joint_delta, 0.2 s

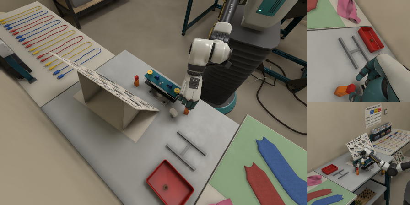R joints 60 -2 71 6 -88 -11, 698 -186 100, 0 0 -100, 97 24 0, 16, tips 15 25 124, 15 69 125, 6 43 74, -10 40 66, -21 39 59. Torso joints 249. Base. Camera 1043 -207 630, -46 -20 -87, -43 90 2

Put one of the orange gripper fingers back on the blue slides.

R483498500495516502494t501506499i501494499m500500499r500500498l500500500 B500500500
